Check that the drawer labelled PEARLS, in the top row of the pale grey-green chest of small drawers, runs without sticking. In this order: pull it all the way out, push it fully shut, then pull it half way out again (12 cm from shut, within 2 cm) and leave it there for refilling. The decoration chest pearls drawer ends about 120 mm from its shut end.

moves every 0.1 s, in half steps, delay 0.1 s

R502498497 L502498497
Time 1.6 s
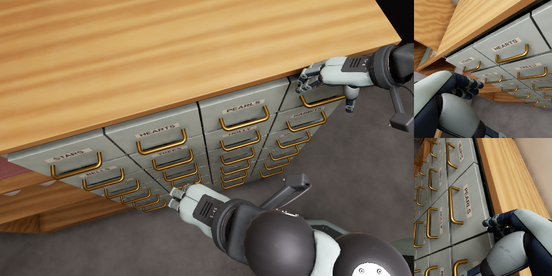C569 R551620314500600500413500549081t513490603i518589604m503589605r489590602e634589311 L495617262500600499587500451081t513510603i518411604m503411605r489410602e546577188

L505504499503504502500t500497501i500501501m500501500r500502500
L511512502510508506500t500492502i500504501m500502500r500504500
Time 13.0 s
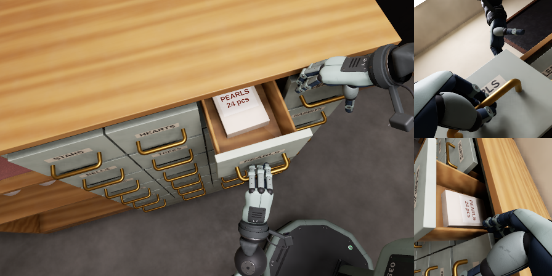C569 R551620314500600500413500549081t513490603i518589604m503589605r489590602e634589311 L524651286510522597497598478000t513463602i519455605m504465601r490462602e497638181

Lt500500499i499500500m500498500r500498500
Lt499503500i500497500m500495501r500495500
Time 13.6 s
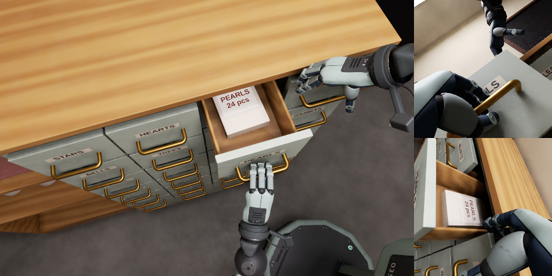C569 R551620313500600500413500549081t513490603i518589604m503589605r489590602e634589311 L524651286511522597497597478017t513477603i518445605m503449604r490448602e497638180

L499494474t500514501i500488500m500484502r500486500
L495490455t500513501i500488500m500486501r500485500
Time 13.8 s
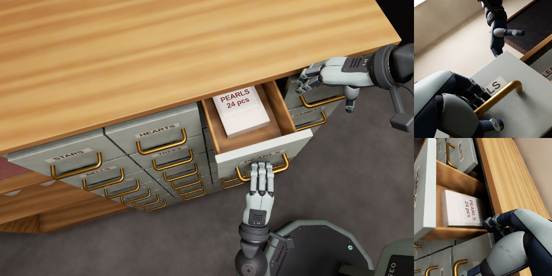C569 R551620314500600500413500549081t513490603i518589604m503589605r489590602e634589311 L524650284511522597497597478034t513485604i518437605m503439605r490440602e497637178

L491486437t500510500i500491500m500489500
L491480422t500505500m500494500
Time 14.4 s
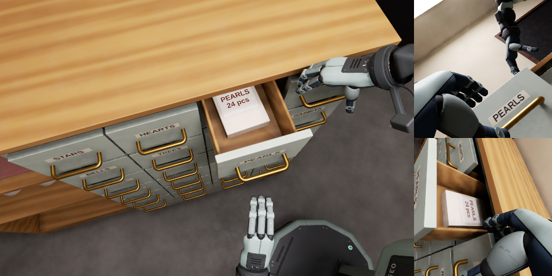C569 R551620313500600500413500549081t513490603i518589604m503589605r489590602e634589311 L521645262510522597497597478053t512493605i518428605m503428605r490428602e499633156

hold
hold
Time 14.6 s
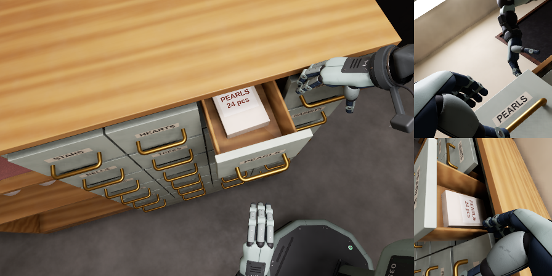C569 R551620313500600500413500549081t513490603i518589604m503589605r489590602e634589311 L521645262511523597497597478053t512493605i518428605m503428605r490428602e500632154

hold
hold
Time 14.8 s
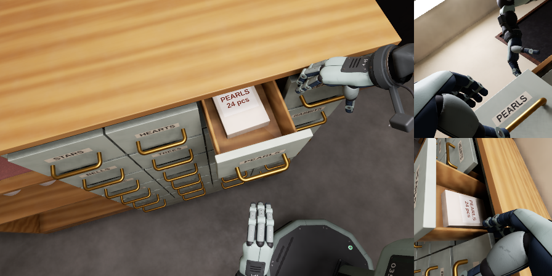C569 R551620314500600500413500549081t513490603i518589604m503589605r489590602e634589311 L521645262511523597497597478053t512493605i518428605m503428605r490428602e500632155

hold
hold
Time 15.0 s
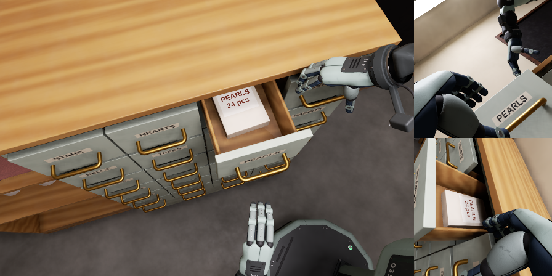C569 R551620313500600500413500549081t513490603i518589604m503589605r489590602e634589311 L521645262511522597497597478053t512493605i518428605m503428605r490428602e500632155

hold
hold
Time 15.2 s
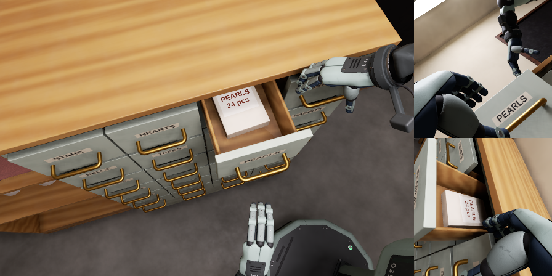C569 R551620313500600500413500549081t513490603i518589604m503589605r489590602e634589311 L521645262511522597497597478053t512493605i518428605m503428605r490428602e500632155

hold
hold
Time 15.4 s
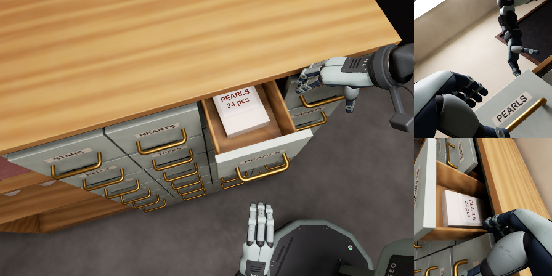C569 R551620313500600500413500549081t513490603i518589604m503589605r489590602e634589311 L521645262511522597497597478053t512493605i518428605m503428605r490428602e500632155

hold
hold
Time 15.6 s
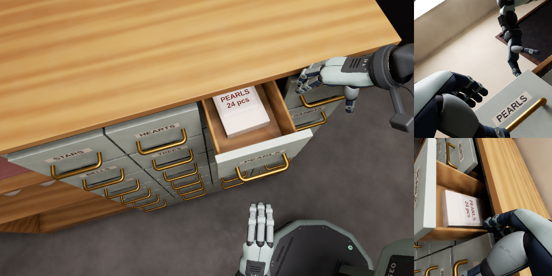C569 R551620313500600500413500549081t513490603i518589604m503589605r489590602e634589311 L521645262511522597497597478053t512493605i518428605m503428605r490428602e500632155

hold
hold
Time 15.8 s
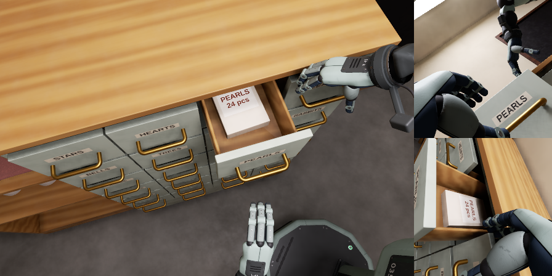C569 R551620313500600500413500549081t513490603i518589604m503589605r489590602e634589311 L521645262511522597497597478053t512493605i518428605m503428605r490428602e500632155

done
